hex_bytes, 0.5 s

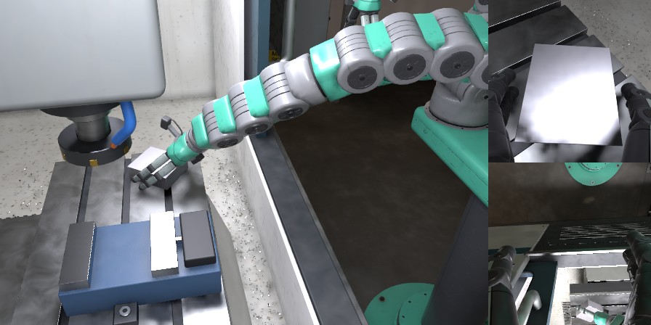R 273 384 1008, 0 100 0, 19 0 -98, 126, tips 0 -75 146, 12 74 147, -12 74 147. L -206 614 837, -68 67 31, 42 0 91, 125, tips 0 72 146, 12 -70 147, -12 -70 147. Camera 639, 0 59 81, 100 0 0

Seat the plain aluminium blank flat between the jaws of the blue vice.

7FF8028008008007FF0008008008008008008008008008007FF7FD7FF8008008004A180077D8048008D18048008D1804
